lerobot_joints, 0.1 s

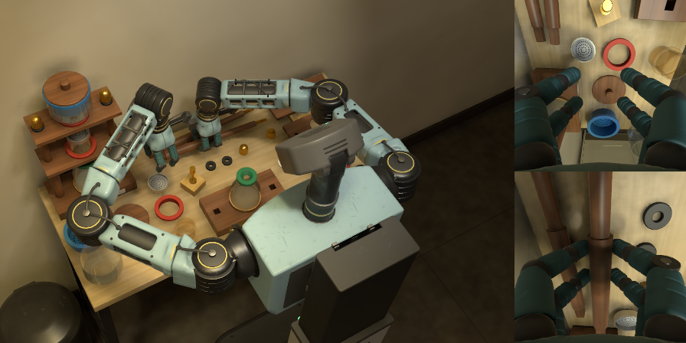R joints 83 6 -94 62 83 -79 -121, 556 6 47, 8 2 -100, -100 4 -8, 17, tips 18 -16 129, 19 17 131, -19 17 131, -19 -17 130. L joints 89 45 -77 102 92 -102 59, 470 175 190, 0 -1 -100, -100 -3 0, 40, tips 18 28 131, 19 -28 131, -19 -28 131, -19 28 131. Torso joints 604. Camera -500 546 1671, 46 -32 -83, -50 -87 6
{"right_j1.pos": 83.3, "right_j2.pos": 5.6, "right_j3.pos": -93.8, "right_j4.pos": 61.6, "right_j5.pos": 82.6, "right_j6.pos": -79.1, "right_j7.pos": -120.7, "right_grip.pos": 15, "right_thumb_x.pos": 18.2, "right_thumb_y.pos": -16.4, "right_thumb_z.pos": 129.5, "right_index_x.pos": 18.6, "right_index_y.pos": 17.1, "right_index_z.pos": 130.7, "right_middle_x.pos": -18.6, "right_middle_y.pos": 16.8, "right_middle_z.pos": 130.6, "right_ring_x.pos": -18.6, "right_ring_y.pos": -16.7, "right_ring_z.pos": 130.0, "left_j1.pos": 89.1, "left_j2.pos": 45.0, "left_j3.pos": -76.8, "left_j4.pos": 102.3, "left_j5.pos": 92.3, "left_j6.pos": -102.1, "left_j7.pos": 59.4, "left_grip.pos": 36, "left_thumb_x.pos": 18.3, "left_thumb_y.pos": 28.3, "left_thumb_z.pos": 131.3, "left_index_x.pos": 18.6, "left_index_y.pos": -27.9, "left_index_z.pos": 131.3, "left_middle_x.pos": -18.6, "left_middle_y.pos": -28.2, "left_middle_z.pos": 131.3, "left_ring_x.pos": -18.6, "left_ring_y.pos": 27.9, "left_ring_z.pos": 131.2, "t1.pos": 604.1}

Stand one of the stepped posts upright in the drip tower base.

{"right_j1.pos": 86.7, "right_j2.pos": 14.6, "right_j3.pos": -88.8, "right_j4.pos": 73.2, "right_j5.pos": 87.7, "right_j6.pos": -80.1, "right_j7.pos": -105.1, "right_grip.pos": 2, "right_thumb_x.pos": 18.2, "right_thumb_y.pos": 6.6, "right_thumb_z.pos": 118.4, "right_index_x.pos": 18.6, "right_index_y.pos": -20.4, "right_index_z.pos": 107.2, "right_middle_x.pos": -18.6, "right_middle_y.pos": -20.1, "right_middle_z.pos": 107.1, "right_ring_x.pos": -18.6, "right_ring_y.pos": 19.2, "right_ring_z.pos": 108.5, "left_j1.pos": 89.1, "left_j2.pos": 45.0, "left_j3.pos": -76.8, "left_j4.pos": 102.4, "left_j5.pos": 92.2, "left_j6.pos": -102.1, "left_j7.pos": 59.4, "left_grip.pos": 36, "left_thumb_x.pos": 18.3, "left_thumb_y.pos": 27.7, "left_thumb_z.pos": 131.6, "left_index_x.pos": 18.6, "left_index_y.pos": -28.3, "left_index_z.pos": 131.3, "left_middle_x.pos": -18.6, "left_middle_y.pos": -28.2, "left_middle_z.pos": 131.7, "left_ring_x.pos": -18.6, "left_ring_y.pos": 28.4, "left_ring_z.pos": 131.4, "t1.pos": 604.4}
